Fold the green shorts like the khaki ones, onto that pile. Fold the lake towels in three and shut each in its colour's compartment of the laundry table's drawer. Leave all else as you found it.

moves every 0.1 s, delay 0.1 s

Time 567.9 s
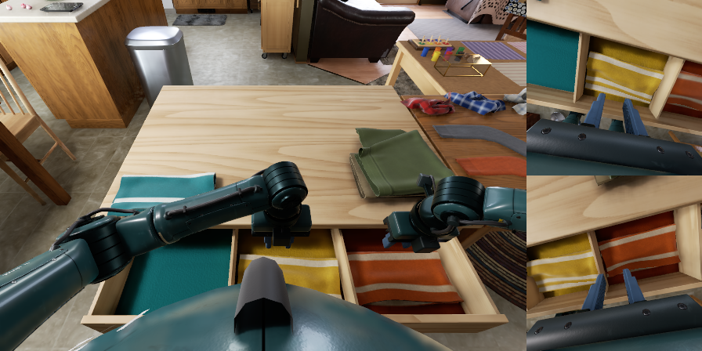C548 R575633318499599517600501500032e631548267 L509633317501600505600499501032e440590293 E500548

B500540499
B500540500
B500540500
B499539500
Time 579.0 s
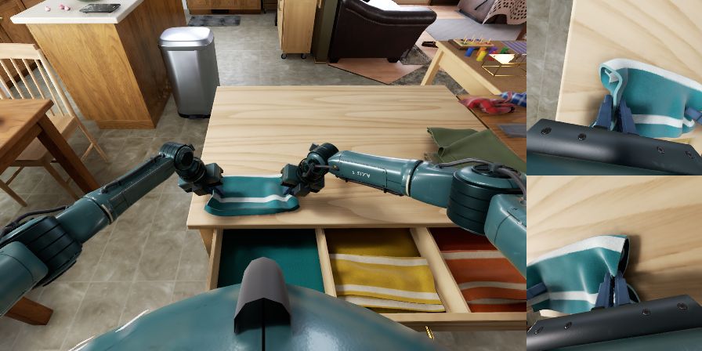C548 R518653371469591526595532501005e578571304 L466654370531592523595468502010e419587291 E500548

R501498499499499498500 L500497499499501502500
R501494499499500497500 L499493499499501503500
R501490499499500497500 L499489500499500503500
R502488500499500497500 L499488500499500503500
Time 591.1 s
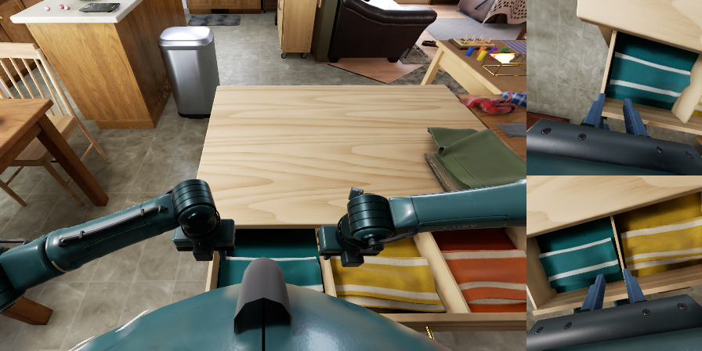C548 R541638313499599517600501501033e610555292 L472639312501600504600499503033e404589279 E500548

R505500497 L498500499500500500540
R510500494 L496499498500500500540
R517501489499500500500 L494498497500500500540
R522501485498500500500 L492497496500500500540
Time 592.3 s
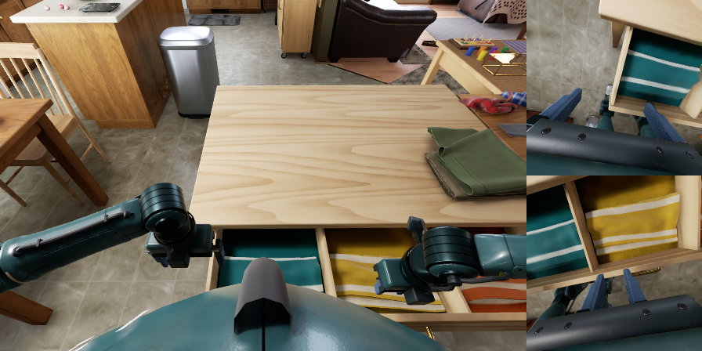C548 R567641295499600509600501501033e628550268 L462636307501600504600499502110e394585273 E500548

R521507479497500500500 L488497495e488491495
R521508479 L488498494
R520511478498500500500 L488497494
R520515476498500500500 L487497494
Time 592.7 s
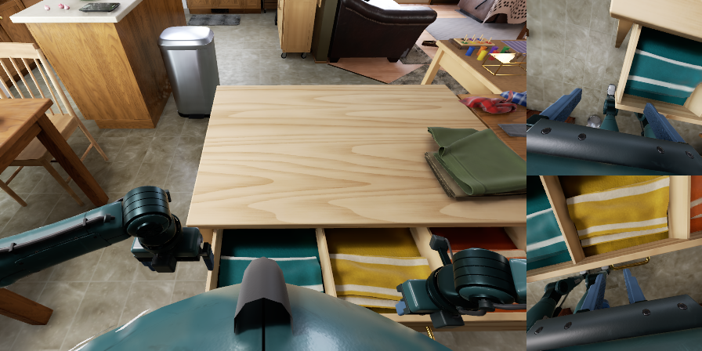C548 R576644285499600505600501501033e632547256 L457635304501600504600499502110e389582270 E500548

R520519475498500500500 L486497494
R520522475498500500500 L486497493
R517525478498500500500 L488497493
R513527481498500500500 L489497494
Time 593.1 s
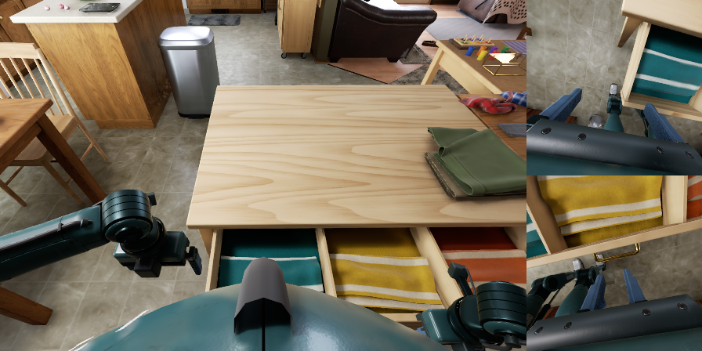C548 R585653275499600502600501501033e634547248 L451633302501600504600499502110e384578266 E500548

R507528488 L489497495
R504529493499500499500e496516511 L490497495
R501530496e494520513 L492498495
R500531498 L493498495
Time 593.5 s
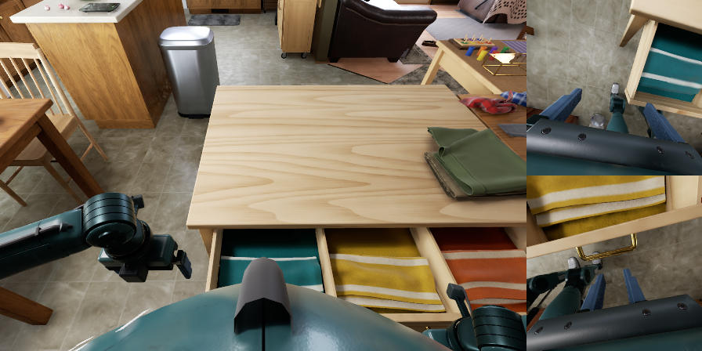C548 R588665270500600500600500501033e633552251 L446632299501600504600499502110e380575262 E500548

R500530500 L494498496
R500527500 L495499497
R500521500 L496499498
R500515500 L497499498
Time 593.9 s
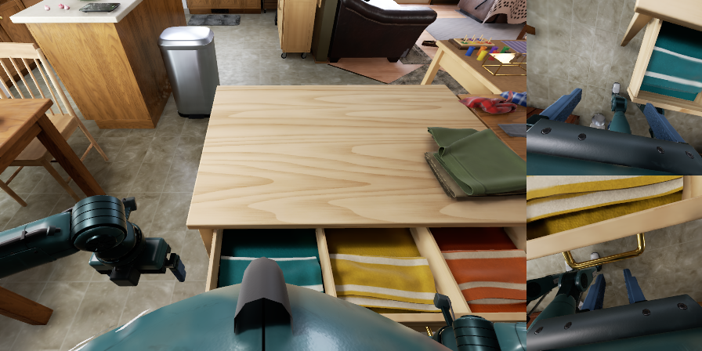C548 R588678270500600500600500501033e630560257 L444631297501600504600499502110e378572260 E500548

hold
R500502500
hold
hold
R500499504
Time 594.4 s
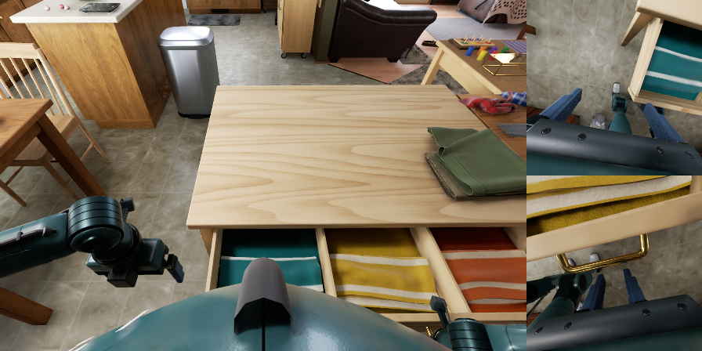C548 R588681270500600500600500501033e628563258 L444631297501600504600499502110e377571259 E500548

R500499508500500501500
R500499512501500501500
R499498516
R499499520503500500500
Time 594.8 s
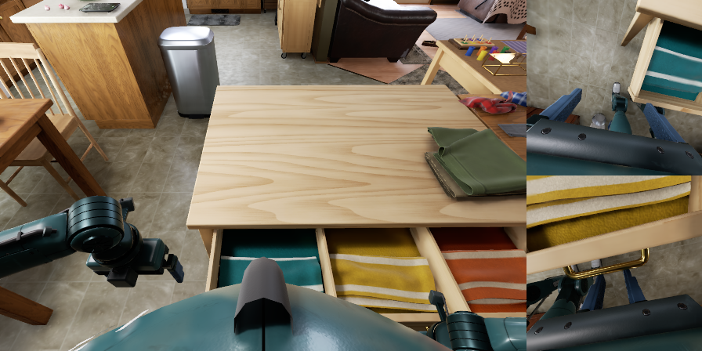C548 R588680273499600501600501501033e628563259 L444631297501600504600499502110e377571259 E500548

R499499525506500500500
R499499527506500501500
R499499527506500501500
R499499528507500500500
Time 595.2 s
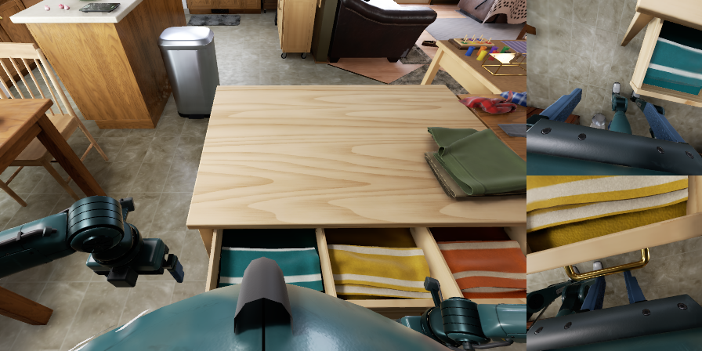C548 R588680283499600507600501501033e627563261 L444631297501600504600499502110e377571260 E500548

R499499527506500500500
R499499527506500500500
R499500527506500500500
R500500526506500500500
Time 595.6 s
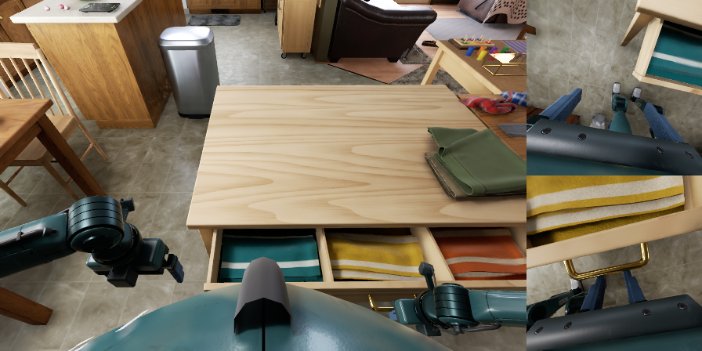C548 R587680294499599515600501502033e626565263 L444631297501600504600499502110e377571260 E500548

R500499526506500501500
R500499525506500501500
R499499526505501500500e495503509
R499499526505501500500e495502510
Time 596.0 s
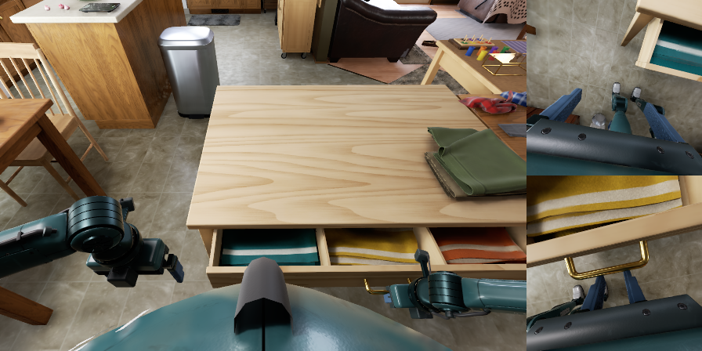C548 R587680304498597523600501502033e625566265 L444631297501600504600499502110e377571260 E500548

R499499526505500500500e495502508
R500499525505500500500e495503507
R500499525505500500500
R500499526505500500500
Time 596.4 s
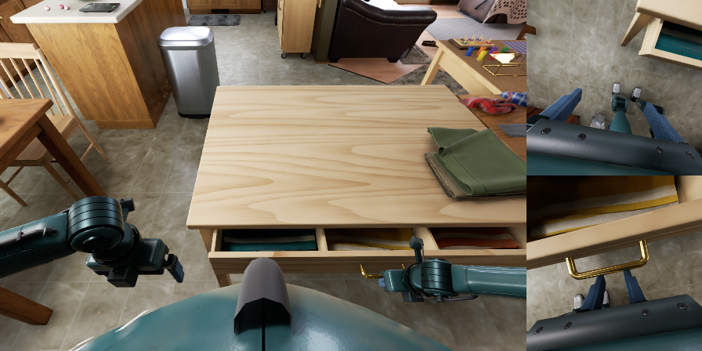C548 R587680315498595530600501502033e622568269 L443631297501600504600499502110e377571260 E500548

R500499526505500500500
R500499525506500500500
R500499524506501500500
R499499522505501500500
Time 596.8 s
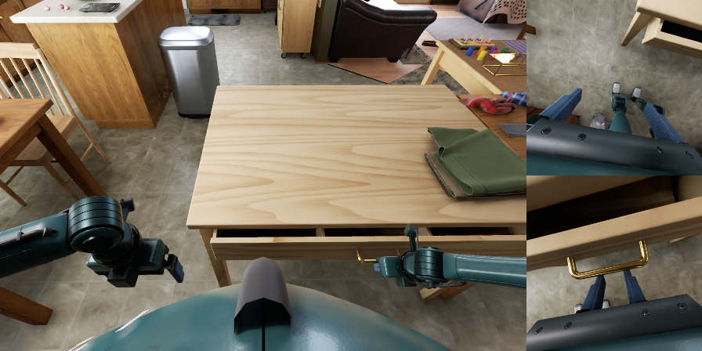C548 R587680325498593537600501502033e620570271 L444631297501600504600499502110e377571259 E500548

R499499520504500500500
R499499515503500501500
R500499510e497499506
R500499505501500500500
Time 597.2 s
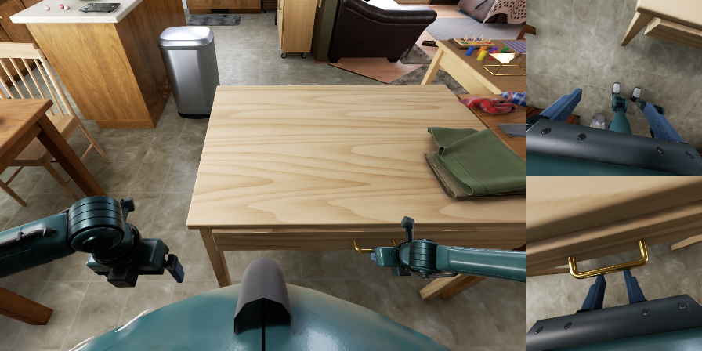C548 R586680333498591541600501502033e618572273 L444631297501600504600499502110e377571259 E500548

hold
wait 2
R500500501
R500500502
R500500504
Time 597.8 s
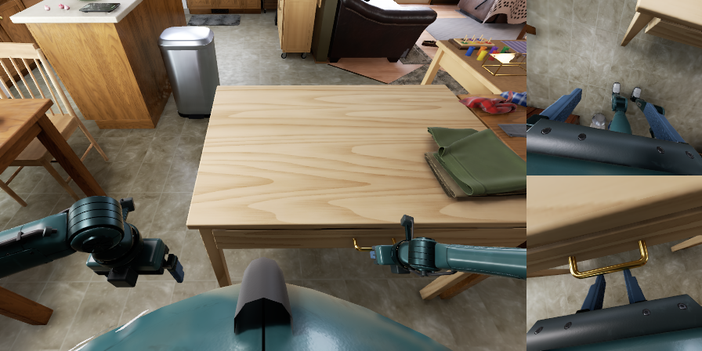C548 R586680334498591541600501502033e617571275 L444631297501600504600499502110e377571260 E500548

R500500505
R500500505
R500500505
R500500505
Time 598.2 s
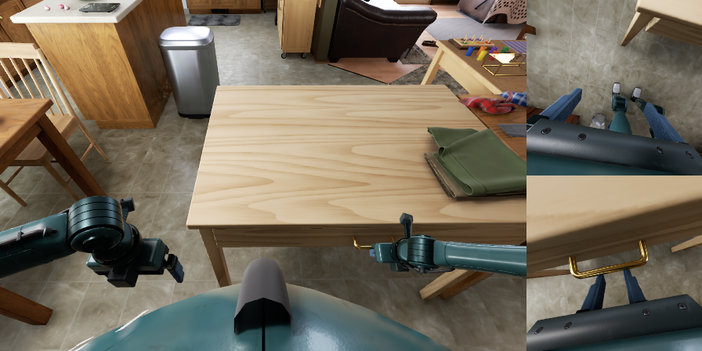C548 R586680335498591541600501502033e616571276 L444631297501600504600499502110e377571260 E500548

R501500505
R501500505
R500500505
R500500505501501500500
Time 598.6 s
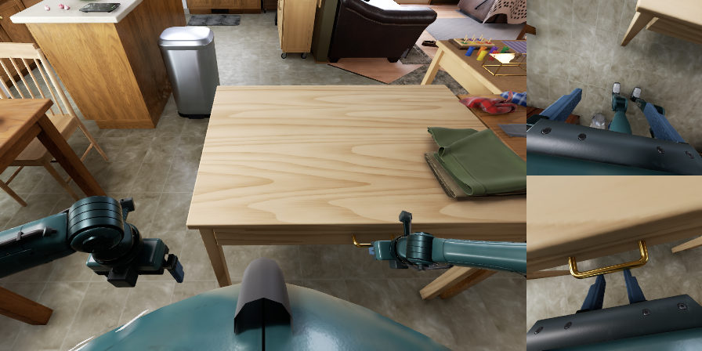C548 R586680337498591541600501502033e616571277 L444631297501600504600499502110e377571260 E500548

R500500504
R500500504
R500500505
R500500506
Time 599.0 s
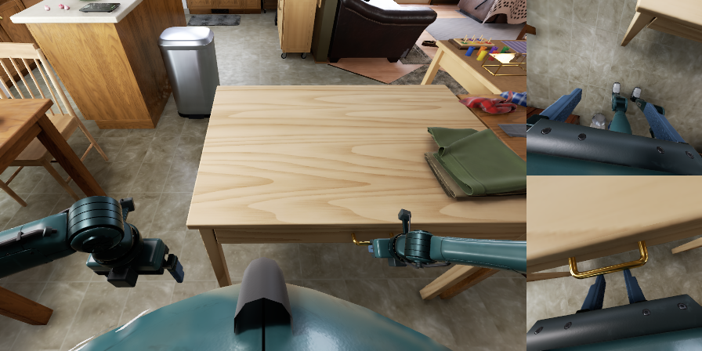C548 R586680338498591542600501501033e615572277 L444631297501600504600499502110e377571260 E500548

R500500500500500500500
R500499500
hold
hold
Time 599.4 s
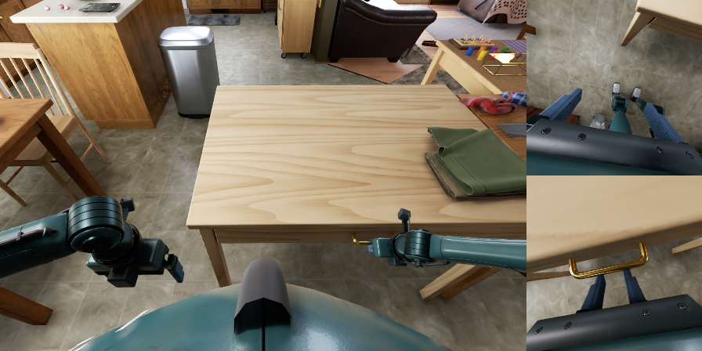C548 R586680338498591541600501502033e615572277 L444631297501600504600499502110e377571260 E500548

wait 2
R501499495
R501498489500500500500
R500498481498500500500
R499497476497500500540
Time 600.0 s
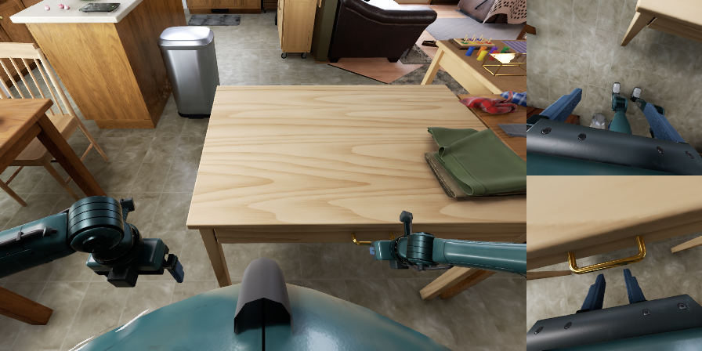C548 R587680335498591541600501502033e616571276 L444631297501600504600499502110e377571259 E500548

R498496472496500500540
R497493471496500500540
R496489471495500500540e511487491
R495486472495500500540
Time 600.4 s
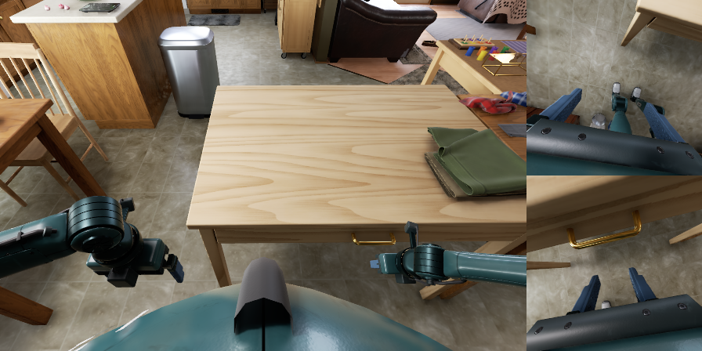C548 R586677324499593536600501501056e621569271 L444631297501600504600499502110e377571260 E500548

R493482474494500500540
R492479476494500500540
R491476478495500500500
R490475479495500500500
